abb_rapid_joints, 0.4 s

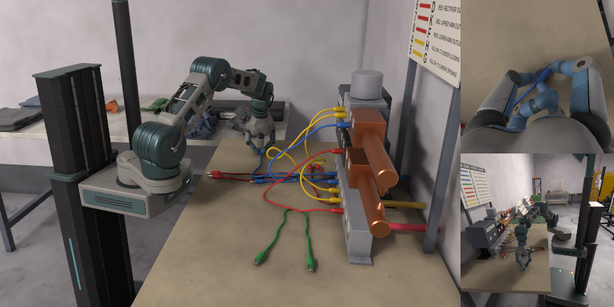R joints 33 -103 45 73 -13 50 61, 328 425 20, -7 23 -97, 94 34 1, 4, tips 0 -12 159, 47 0 157, 0 11 157, 23 0 98. Torso joints 556. Base. Camera 758 -962 601, -35 86 -38, 93 36 -2
MoveAbsJ [33.4,-103.3,45.2,72.8,-13.3,50.1,61.0], vmax, fine, tool0;
g_MoveTo 4.1;
Set_thumb [0.0,-12.0,158.6];
Set_index [47.0,0.0,156.7];
Set_middle [0.0,11.1,157.3];
Set_ring [23.4,0.0,98.2];
Set_torso [555.7];
Set_base [0.0,0.0,0.0];

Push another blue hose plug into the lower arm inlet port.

MoveAbsJ [49.8,-106.1,46.2,82.7,-32.6,22.4,56.7], vmax, fine, tool0;
g_MoveTo 0.0;
Set_thumb [0.0,-0.4,152.1];
Set_index [45.1,0.0,157.8];
Set_middle [0.0,-0.8,151.3];
Set_ring [23.5,0.0,99.0];
